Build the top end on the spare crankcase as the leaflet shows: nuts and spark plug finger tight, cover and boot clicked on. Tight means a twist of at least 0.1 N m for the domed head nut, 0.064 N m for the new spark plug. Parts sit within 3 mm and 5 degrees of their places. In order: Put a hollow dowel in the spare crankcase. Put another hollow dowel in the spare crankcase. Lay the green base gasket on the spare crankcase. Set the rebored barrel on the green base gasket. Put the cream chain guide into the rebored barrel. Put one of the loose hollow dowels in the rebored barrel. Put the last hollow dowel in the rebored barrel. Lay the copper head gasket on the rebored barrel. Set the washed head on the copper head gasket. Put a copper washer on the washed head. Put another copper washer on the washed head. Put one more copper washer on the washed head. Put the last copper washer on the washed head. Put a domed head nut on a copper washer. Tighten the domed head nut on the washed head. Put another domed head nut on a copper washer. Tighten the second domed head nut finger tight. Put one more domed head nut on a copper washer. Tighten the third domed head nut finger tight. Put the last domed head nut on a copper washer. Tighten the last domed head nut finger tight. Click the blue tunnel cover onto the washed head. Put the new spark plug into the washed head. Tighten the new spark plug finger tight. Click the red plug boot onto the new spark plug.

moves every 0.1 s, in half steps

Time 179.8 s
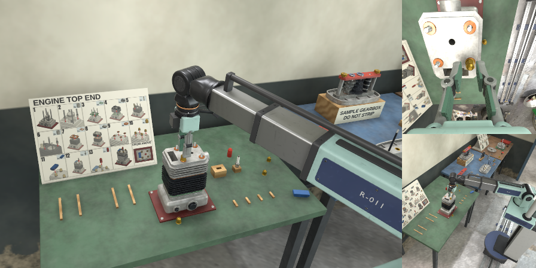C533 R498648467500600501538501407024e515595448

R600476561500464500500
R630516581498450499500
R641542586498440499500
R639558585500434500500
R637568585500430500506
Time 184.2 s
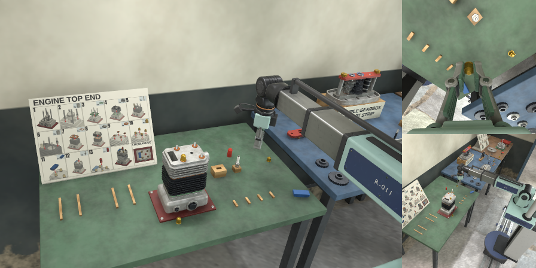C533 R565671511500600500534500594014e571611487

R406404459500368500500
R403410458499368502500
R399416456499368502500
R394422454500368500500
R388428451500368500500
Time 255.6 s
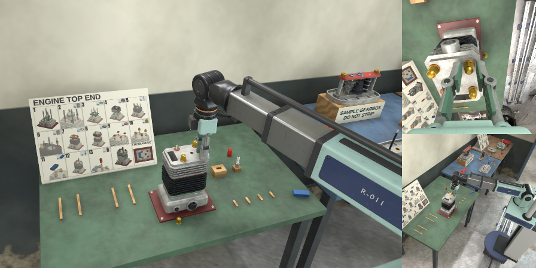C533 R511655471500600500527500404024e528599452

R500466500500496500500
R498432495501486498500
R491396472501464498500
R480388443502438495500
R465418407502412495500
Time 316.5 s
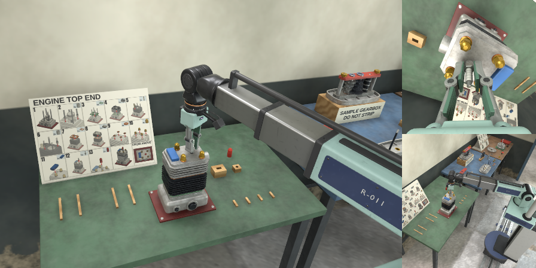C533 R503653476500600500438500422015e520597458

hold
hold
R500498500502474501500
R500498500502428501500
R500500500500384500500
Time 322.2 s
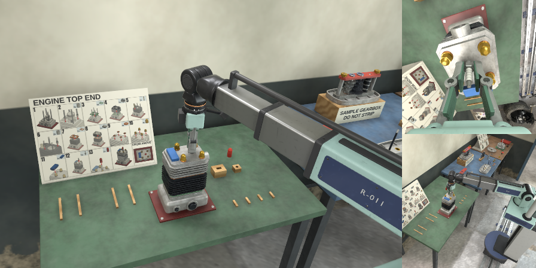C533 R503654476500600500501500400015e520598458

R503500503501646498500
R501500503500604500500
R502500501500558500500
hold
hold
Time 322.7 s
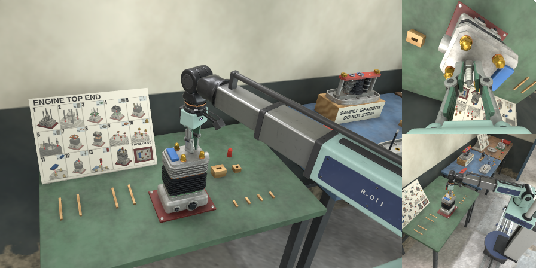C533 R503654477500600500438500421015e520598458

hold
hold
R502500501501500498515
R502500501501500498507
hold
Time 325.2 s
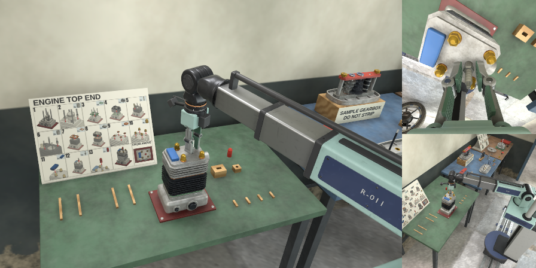C533 R503654477500600500554500584022e520598458

R499500502500348500500
R499500502500348500500
R500500500500348500500
R500500500500348500500
R500500500500346500500
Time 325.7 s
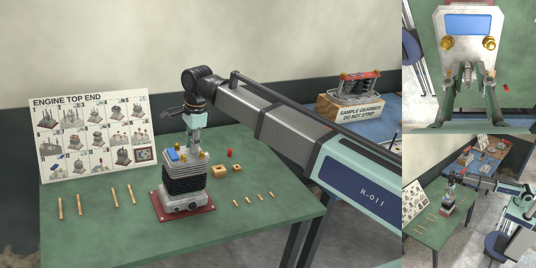C533 R503654477500600500450500587022e520598458

R500500500500346500500
R500500500500348500500
R500500500500374500486
R500500500500420500500
hold
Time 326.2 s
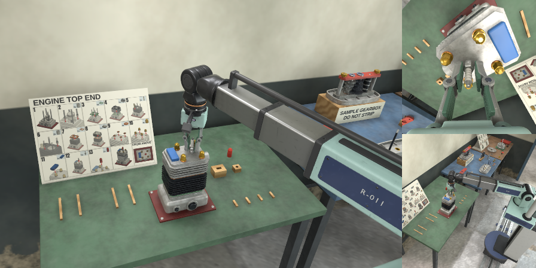C533 R503654477500600500401500517016e520598458

hold
hold
hold
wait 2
R499500502502548501500
R499500502502596501500
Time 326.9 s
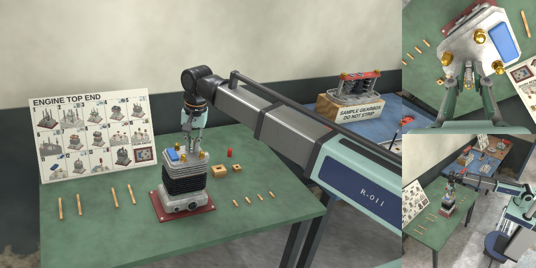C533 R503654477500600500404500527015e520598458

R499500502502636501500
R499500502500648500500
R499500502500652500500
R497500501500654500500
R497500501502654501500
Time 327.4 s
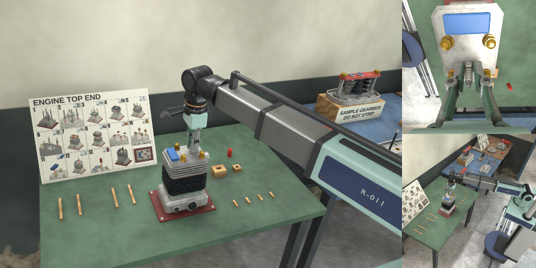C533 R504654476500600500475500597015e520598458

R497500501502654501500
R497500501500654500500
R497500503500654500500
R497500503500654500500
R497500503500654500500
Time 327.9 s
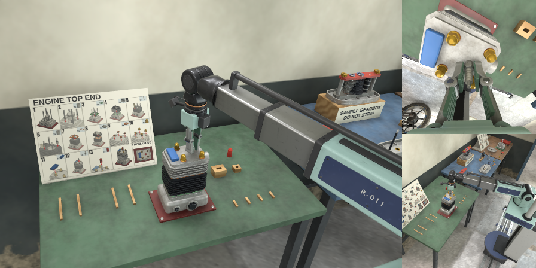C533 R504654476500600500574500567015e520598458

R497500503500654500500
R498500504502654501500
R498500504502654501500
R498500504501654498500
R498500504500654500500
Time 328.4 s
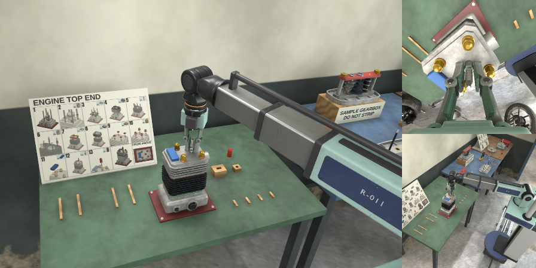C533 R503654476500600499594500465015e520598458

R498500504501654498500
R500500504500654500500
R500500504501654498500
R500500504500654500500
R500500504501654498500
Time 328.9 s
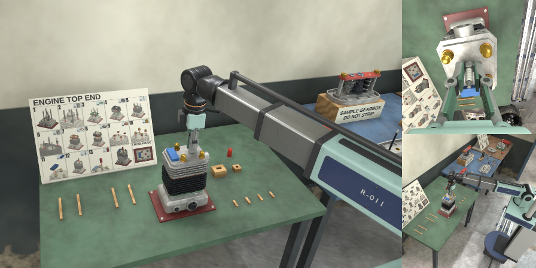C533 R503654476500600499512499401015e520598458

R501500503501654498500
R501500503501646498500
R501500503500606500500
hold
hold
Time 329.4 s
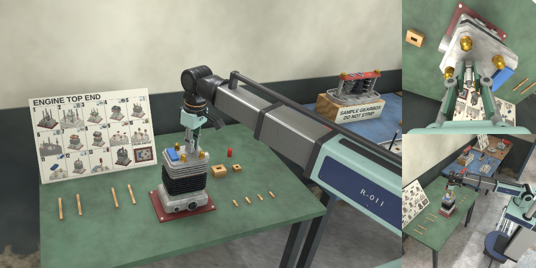C533 R503654477500600499439499421015e520598458

hold
hold
hold
R499500502501500498514
R499500502501500498507
hold
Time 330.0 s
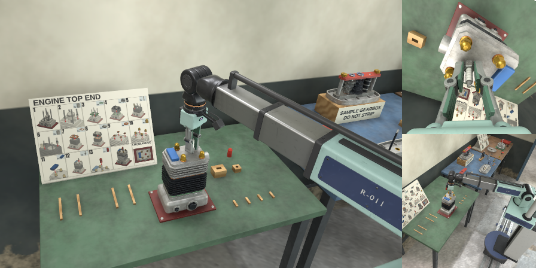C533 R503654477500600500438500422023e519598458

hold
hold
R501498498
R501500498500474500500
R501500498499428502500
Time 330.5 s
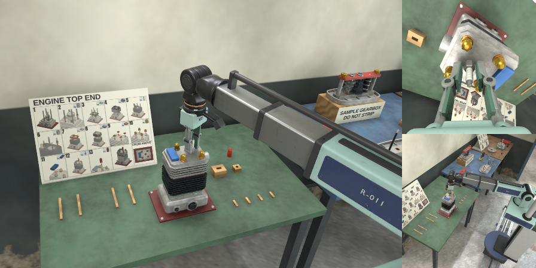C533 R503654477501600500440500420022e519598458

R500500500499384502500
R500500500500360500500
R500500500500352500500
R501500498500348500500
R500500500500348500500
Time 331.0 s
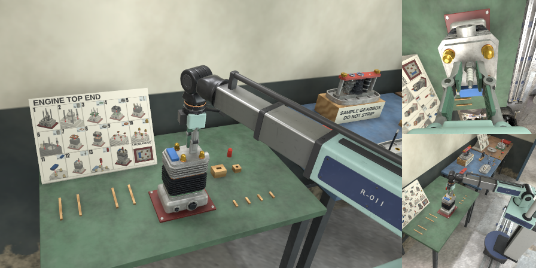C533 R503654477500600500538500408022e520598458

R500500500500348500500
R500500500500348500500
R500500500500348500500
R500500500500346500500
R500500500500346500500
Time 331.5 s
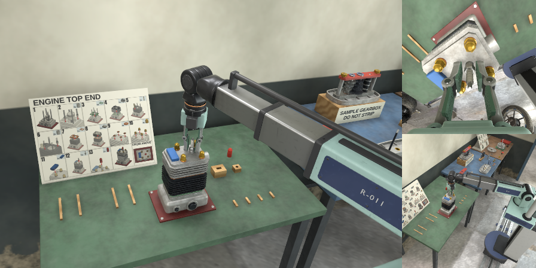C533 R503654477500600500600500491022e520598458

R502500501500348500500
R502500501500348500500
R502500501500348500500
R500500500500348500500
R500500500500348500500
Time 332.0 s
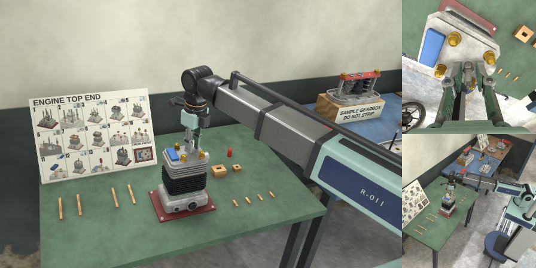C533 R503654477500600500554500584022e520598458

R500500500500348500500
R500500500500348500500
R500500500500348500500
R500500500500346500500
R499500502500346500500
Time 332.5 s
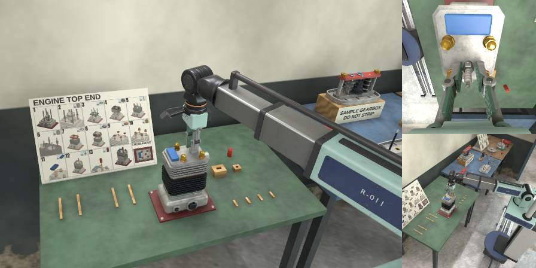C533 R503654477500600500450500587022e520598458

R499500502500348500500
R499500502500348500500
R500500500500374500486
R500500500500420500500
hold
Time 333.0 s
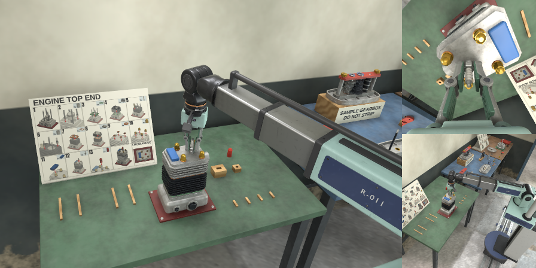C533 R503654477500600500402500520016e520598458

R498500499502488501500
hold
hold
hold
hold
R500500500500548500500
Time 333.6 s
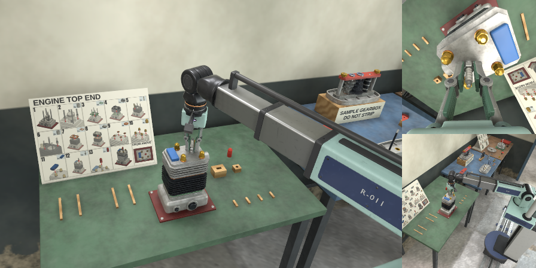C533 R503654477500600500401500515015e520598458

R500500500500598500500
R500500500500636500500
R498500499500648500500
R498500499500652500500
R497500501500654500500
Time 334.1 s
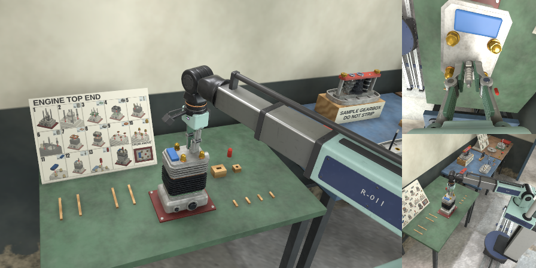C533 R504654477500600500455500589015e520598458

R497500501500654500500
R497500501500654500500
R497500503500654500500
R497500503502654501500
R497500503502654501500
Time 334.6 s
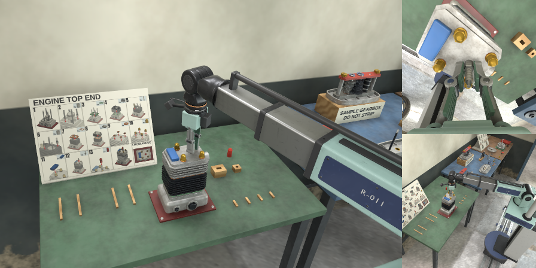C533 R504654476500600500558500581015e520598458

R497500503502654501500
R496500505502654501500
R496500505500654500500
R498500505500654500500
R498500505500654500500
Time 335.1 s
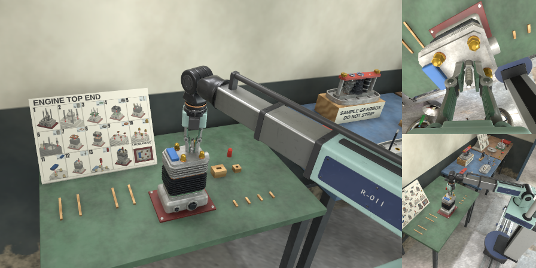C533 R503654476500600499599500486015e520598458

R498500505503654499500
R499500506503654499500
R500500504503654499500
R500500504500654500500
R500500504500654500500
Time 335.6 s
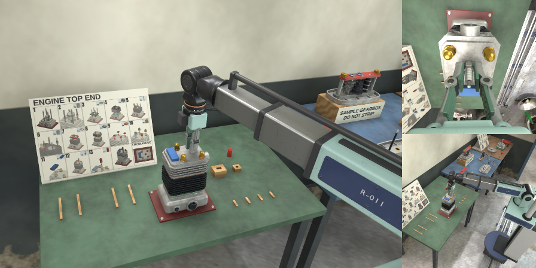C533 R503654476500600500543500410015e520598458

R500500504501654498500
R503500503501652498500
R503500503501644498500
R501500503500604500500
R502500501500558500500
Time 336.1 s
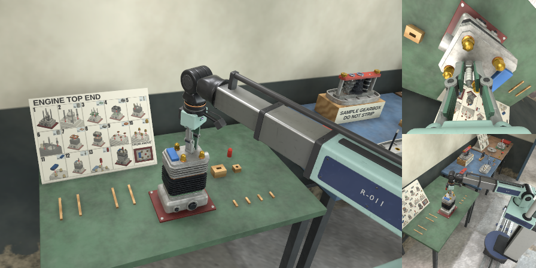C533 R503654477500600500442500419015e520598458

hold
hold
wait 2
R502500501501500498515
R502500501501500498507
hold
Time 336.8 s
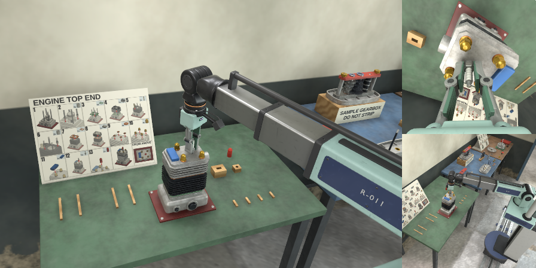C533 R503654477500600500438500422015e520598458

R502500501500500500500
hold
R498500499
R498500499500474500500
R498500499500430500500
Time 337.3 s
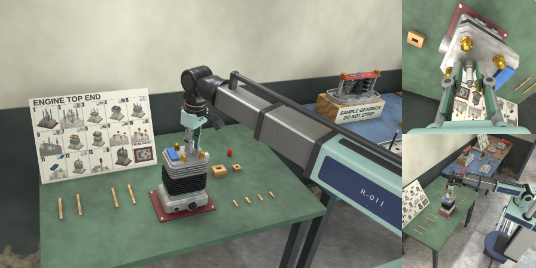C533 R503654477500600500440500420022e520598458

R500500500500390500500
R500500500500366500500
R500500500500358500500
R500500500500354500500
R501500498500354500500
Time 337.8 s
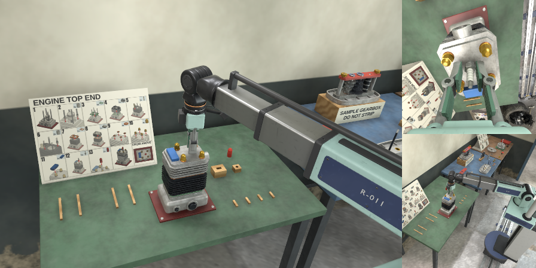C533 R503654477500600500514500401022e520598458

R501500498500354500500
R501500498500354500500
R500500500500354500500
R500500500500352500500
R500500500500352500500
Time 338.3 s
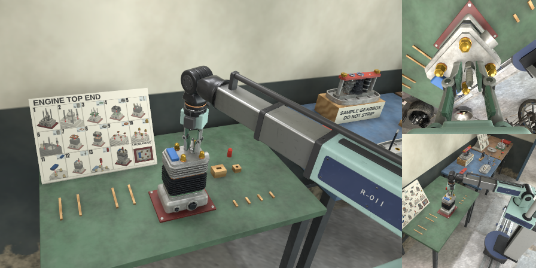C533 R503654477500600500596500472022e520598458

R500500500500354500500
R502500501500354500500
R502500501500354500500
R502500501500354500500
R500500500500354500500
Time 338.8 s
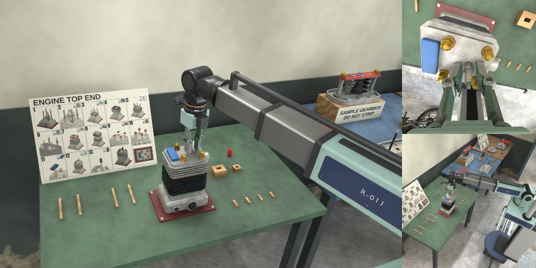C533 R503654477500600500579500562022e520598458

R499500502500354500500
R499500502500354500500
R499500502500354500500
R500500500500378500486
R500500500500422500500
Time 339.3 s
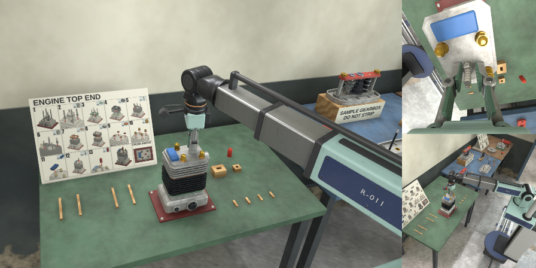C533 R503654477500600500478500598022e520598458

hold
hold
hold
hold
hold
hold
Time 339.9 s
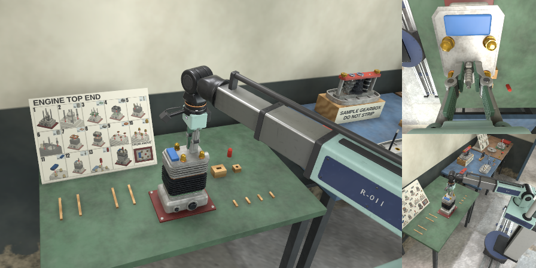C533 R503654476500600499463501593015e520598458

R501500503503548499500
R501500503503596499500
R501500503503634499500
R501500503500646500500
R499500502500650500500
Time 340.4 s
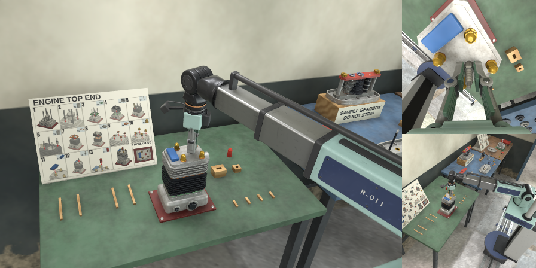C533 R503654476500600500533500594015e520598458

R499500502500650500500
R499500502501650498500
R499500502500650500500
R499500502500652500500
R499500502500652500500
